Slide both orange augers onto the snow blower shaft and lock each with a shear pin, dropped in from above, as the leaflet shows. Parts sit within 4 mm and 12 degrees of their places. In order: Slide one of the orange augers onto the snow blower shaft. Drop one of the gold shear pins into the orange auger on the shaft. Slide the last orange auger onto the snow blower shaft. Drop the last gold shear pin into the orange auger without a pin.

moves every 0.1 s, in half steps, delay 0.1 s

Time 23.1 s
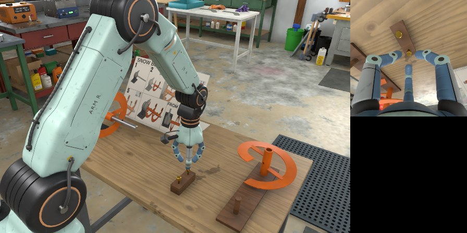C530 R518650434499600500503500600034t500475647i522513646m478513647e480524390

R503534504
R500532500
R500524500
R500516500
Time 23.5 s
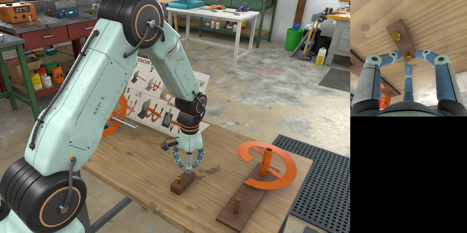C530 R518656434500600500503500600034t500475647i522513646m478513647e482526392

hold
hold
Rt500506500i496498500m505497500
Rt500512500i491495500m511494500
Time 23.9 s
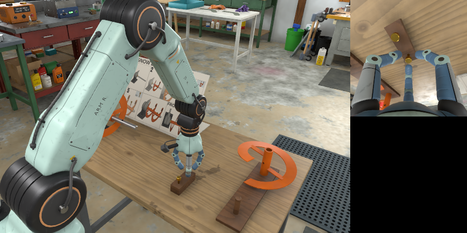C530 R518658435500600500503500600032t500476647i521512646m479512647e482527393

Rt500512500i490494500m511494500
Rt500505500i492495500m505497499
Rt500504500m504498499
Rt500505498i495497497m506496497
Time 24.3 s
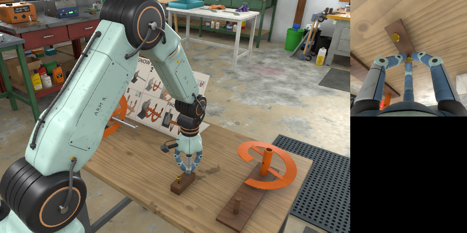C530 R518658435500600500503500600013t500486647i513507647m487507647e482527393

Rt500513493i486492491m517490490
Rt500519489i478487484m524486483
Rt500513493i485491491m517490490
R500494500t500510495i488493493m514492492
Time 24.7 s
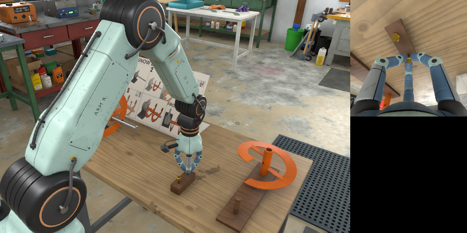C530 R518658434500600500503500600009t500488646i511507646m490506646e482527393

R500484500
R500468500
R500456500
R500452500
